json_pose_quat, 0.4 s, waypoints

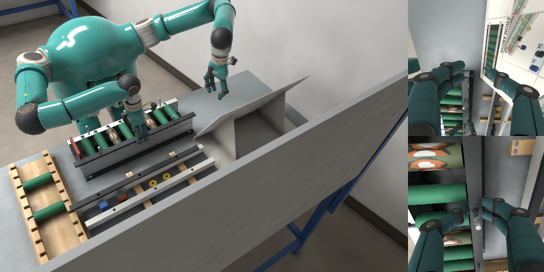R 452 -11 85, 7 0 -100, 100 0 7, 14, tips 0 -17 145, 12 15 146, -12 15 146. L 486 307 183, -1 0 -100, 100 0 -1, 35, tips 0 27 145, 12 -26 147, -12 -26 147. Base. Camera 1207 -290 984, -52 40 -75, 56 82 5
{"right": {"position": [0.452, -0.011, 0.085], "rotation": [0.023, 0.708, 0.705, 0.024], "gripper": 0.014, "thumb": [0.000, -0.017, 0.145], "index": [0.012, 0.015, 0.146], "middle": [-0.012, 0.015, 0.146]}, "left": {"position": [0.486, 0.307, 0.183], "rotation": [0.003, -0.708, -0.706, 0.002], "gripper": 0.035, "thumb": [0.000, 0.027, 0.145], "index": [0.012, -0.026, 0.147], "middle": [-0.012, -0.026, 0.147]}, "base": [0.000, 0.000, 0.000]}

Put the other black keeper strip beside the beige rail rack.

{"right": {"position": [0.452, -0.011, 0.104], "gripper": 0.000, "thumb": [0.000, 0.009, 0.132], "index": [0.012, -0.006, 0.137], "middle": [-0.012, -0.005, 0.137]}, "left": {"position": [0.486, 0.307, 0.184], "index": [0.012, -0.025, 0.147], "middle": [-0.012, -0.026, 0.146]}}
